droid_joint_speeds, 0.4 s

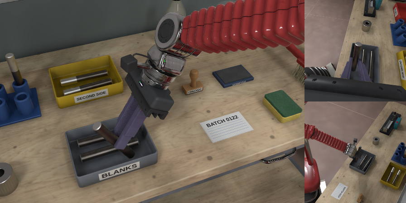R joints -69 10 111 38 54 -88, 78 539 99, -40 35 -85, 69 72 -3, 21. Camera -324 279 672, 66 29 -69, 40 -92 0

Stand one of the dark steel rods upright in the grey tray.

[0.35, -0.01, 0.37, 0.97, 0.09, -1.08, 0.91]
